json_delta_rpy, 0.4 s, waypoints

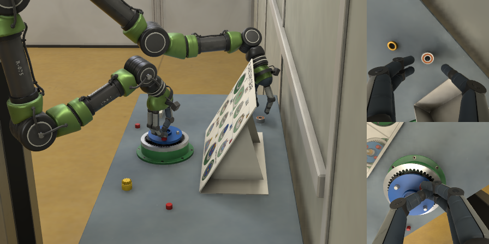R 391 87 85, 2 0 -100, -56 -83 -1, 0, tips 0 3 139, 12 -4 140, -12 -1 144. L 678 416 59, 0 0 -100, 67 -74 0, 51, tips 0 35 145, 12 -34 146, -12 -33 147. Base. Camera 749 -1570 852, -16 91 -39, 99 16 -2

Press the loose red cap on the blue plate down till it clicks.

{"right": {"position": {"x": -1.7, "y": 2.3, "z": -7.0}, "rotation": {"roll": -0.3, "pitch": 1.0, "yaw": 0.3}, "thumb": {"thumb_x": 0.0, "thumb_y": 17.3, "thumb_z": -11.7}, "index": {"index_x": 0.0, "index_y": -14.1, "index_z": -5.5}, "middle": {"middle_x": 0.0, "middle_y": -16.6, "middle_z": -9.7}}, "left": {"position": {"x": 1.4, "y": 1.8, "z": -1.3}, "rotation": {"roll": -0.3, "pitch": 0.2, "yaw": 0.0}, "grip": 0.41, "thumb": {"thumb_x": 0.0, "thumb_y": -0.5, "thumb_z": 0.1}, "index": {"index_x": 0.0, "index_y": 0.7, "index_z": 0.1}, "middle": {"middle_x": 0.0, "middle_y": 0.7, "middle_z": 0.1}}, "base": {"forward": 0.6, "left": 0.5, "turn_left": 0.0}}
